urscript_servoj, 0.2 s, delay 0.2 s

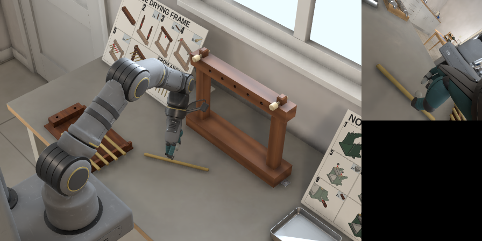R joints -5 54 10 80 164 -84 -6, 441 43 46, 0 0 -100, -88 -47 0, 11, tips 14 22 91, 15 56 91, 5 37 63. Torso joints 550. Base. Camera -356 -891 1280, 49 56 -67, 74 -67 -2
servoj([-0.0948, 0.9377, 0.1771, 1.3893, 2.8541, -1.4711, -0.1124])
rq_move(220)
set_thumb([0.014, 0.022, 0.091])
set_index([0.015, 0.056, 0.091])
set_middle([0.005, 0.037, 0.063])
set_torso([0.550])
set_base([0.000, 0.000, 0.0000])

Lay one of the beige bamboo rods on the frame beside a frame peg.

servoj([-0.0619, 0.9839, 0.2262, 1.3436, 2.8118, -1.4833, -0.0930])
rq_move(221)
set_thumb([0.014, 0.023, 0.091])
